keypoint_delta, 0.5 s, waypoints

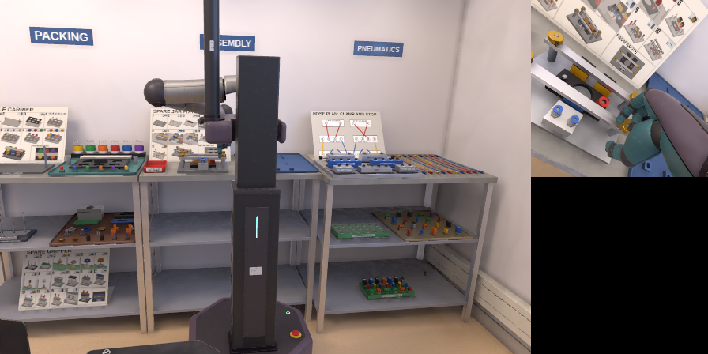R -208 385 1877, 0 100 0, -15 0 99, 18, tips 16 23 124, 15 70 125, 6 43 74, -10 41 66, -22 39 60. Base. Camera 472, 1 25 97, 100 -3 0

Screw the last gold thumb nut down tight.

R529500510501499495500500504t499500500i500500500m500500500r500500499l500500500 B500500501
